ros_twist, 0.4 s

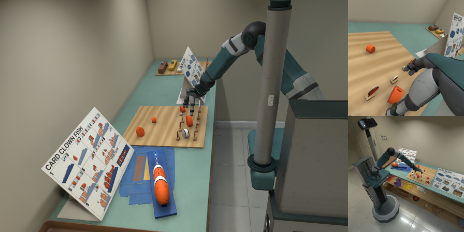R 469 485 940, -16 24 -96, 90 43 -4, 90, tips 15 -6 124, 24 99 125, 7 99 125. Base. Camera -714 297 1637, 83 19 -52, 17 -98 -9

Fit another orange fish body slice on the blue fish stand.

twist: {linear: {x: 0.009, y: -0.002, z: -0.040}, angular: {x: -0.01, y: -0.05, z: 0.04}}
gripper: {position: 0.090}
thumb: {thumb_x: 0.000, thumb_y: 0.000, thumb_z: 0.000}
index: {index_x: 0.000, index_y: 0.000, index_z: 0.000}
middle: {middle_x: 0.000, middle_y: 0.000, middle_z: 0.000}
cmd_vel: {linear: {x: 0.000, y: 0.000}, angular: {z: 0.000}}
